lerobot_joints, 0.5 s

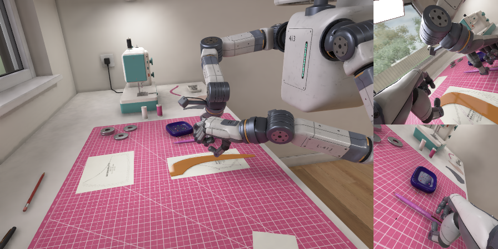R joints 85 3 -110 87 -97 106 -4, 384 -46 12, 0 0 -100, -1 -100 0, 12, tips 17 28 106, 18 66 107, 6 44 74, -10 40 66, -21 39 59. L joints -11 37 -2 124 60 -34 -23, 435 134 73, 49 -35 -80, -66 46 -60, 14, tips 17 -27 106, 17 -68 108, 6 -43 74, -10 -40 66, -21 -39 60. Torso joints 581. Camera 550 739 391, -11 -92 -37, -99 14 -6
{"right_j1.pos": 84.9, "right_j2.pos": 3.2, "right_j3.pos": -110.2, "right_j4.pos": 86.5, "right_j5.pos": -96.9, "right_j6.pos": 106.3, "right_j7.pos": -4.4, "right_grip.pos": 12, "right_thumb_x.pos": 17.3, "right_thumb_y.pos": 28.1, "right_thumb_z.pos": 106.0, "right_index_x.pos": 17.6, "right_index_y.pos": 65.9, "right_index_z.pos": 107.4, "right_middle_x.pos": 6.3, "right_middle_y.pos": 43.6, "right_middle_z.pos": 74.3, "right_ring_x.pos": -9.8, "right_ring_y.pos": 40.2, "right_ring_z.pos": 65.7, "right_little_x.pos": -21.5, "right_little_y.pos": 39.1, "right_little_z.pos": 59.4, "left_j1.pos": -10.7, "left_j2.pos": 36.7, "left_j3.pos": -2.5, "left_j4.pos": 123.8, "left_j5.pos": 59.9, "left_j6.pos": -34.0, "left_j7.pos": -23.1, "left_grip.pos": 14, "left_thumb_x.pos": 16.9, "left_thumb_y.pos": -26.6, "left_thumb_z.pos": 106.1, "left_index_x.pos": 17.3, "left_index_y.pos": -67.7, "left_index_z.pos": 107.5, "left_middle_x.pos": 6.4, "left_middle_y.pos": -43.3, "left_middle_z.pos": 74.0, "left_ring_x.pos": -9.6, "left_ring_y.pos": -40.4, "left_ring_z.pos": 65.8, "left_little_x.pos": -21.4, "left_little_y.pos": -39.0, "left_little_z.pos": 60.1, "t1.pos": 580.6}

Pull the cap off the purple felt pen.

{"right_j1.pos": 85.3, "right_j2.pos": 1.8, "right_j3.pos": -113.3, "right_j4.pos": 84.6, "right_j5.pos": -95.6, "right_j6.pos": 103.3, "right_j7.pos": -4.5, "right_grip.pos": 8, "right_thumb_x.pos": 17.3, "right_thumb_y.pos": 33.1, "right_thumb_z.pos": 106.0, "right_index_x.pos": 17.6, "right_index_y.pos": 60.9, "right_index_z.pos": 107.4, "right_middle_x.pos": 6.2, "right_middle_y.pos": 43.6, "right_middle_z.pos": 74.7, "right_ring_x.pos": -9.9, "right_ring_y.pos": 39.6, "right_ring_z.pos": 65.9, "right_little_x.pos": -21.4, "right_little_y.pos": 39.1, "right_little_z.pos": 59.9, "left_j1.pos": -10.6, "left_j2.pos": 36.7, "left_j3.pos": -2.4, "left_j4.pos": 123.9, "left_j5.pos": 59.8, "left_j6.pos": -34.2, "left_j7.pos": -22.9, "left_grip.pos": 14, "left_thumb_x.pos": 16.9, "left_thumb_y.pos": -26.4, "left_thumb_z.pos": 105.7, "left_index_x.pos": 17.3, "left_index_y.pos": -67.8, "left_index_z.pos": 107.6, "left_middle_x.pos": 6.5, "left_middle_y.pos": -43.3, "left_middle_z.pos": 74.6, "left_ring_x.pos": -9.8, "left_ring_y.pos": -40.7, "left_ring_z.pos": 66.4, "left_little_x.pos": -20.7, "left_little_y.pos": -39.1, "left_little_z.pos": 59.9, "t1.pos": 579.9}
